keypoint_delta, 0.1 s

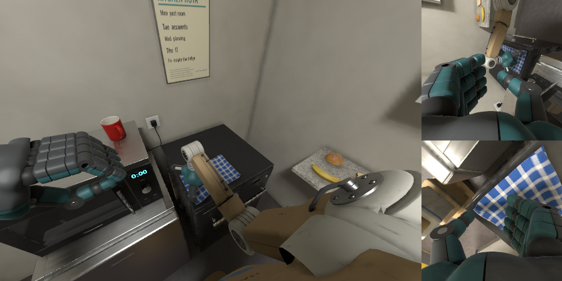R -69 669 424, 1 100 1, 19 -1 98, 72, tips 0 -55 181, 43 43 184, 14 43 184, -14 43 184, -43 43 184. L -236 265 206, 69 51 51, -38 86 -35, 26, tips 0 27 180, 43 -24 183, 14 -24 183, -14 -24 183, -43 -24 183. Head -31 39. Camera 735, 0 63 77, 100 0 0

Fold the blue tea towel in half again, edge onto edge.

R501502493500501524500500480t500511500i500487500m500487500r500487500l500487500 L500500500499504498502496502t500500500m500499500r500500500 E500500
